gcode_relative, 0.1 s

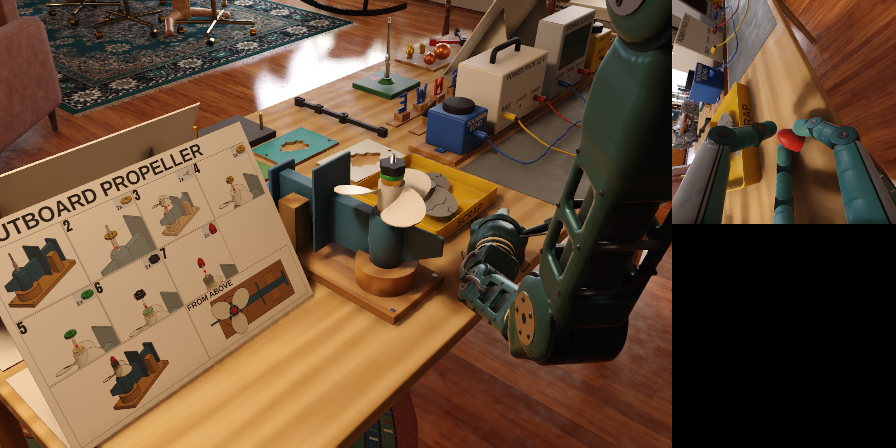R 505 -249 31, 60 -56 -57, -42 38 -82, 24, tips 0 -19 151, 18 10 152, -19 11 152. Base. Camera -204 387 674, 76 -35 -55, -41 -91 0

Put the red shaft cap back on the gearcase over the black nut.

G91 G1 X-0.1 Y1.6 Z-0.3 A-0.6 B-1.2 C0.1 S9.2
